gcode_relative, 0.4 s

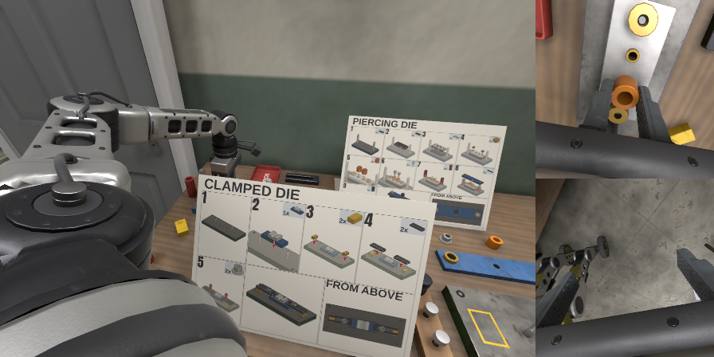R 305 -462 369, 0 0 -100, 0 -100 0, 110. L 353 586 82, 0 1 -100, -79 -61 -1, 26. Base. Head 52 36. Camera 94 69 520, 50 64 -58, 79 -62 0

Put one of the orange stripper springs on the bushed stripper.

T2 G91 G1 X0.5 Y2.1 Z-0.5 A0.4 B-0.2 C0.1 S1.3
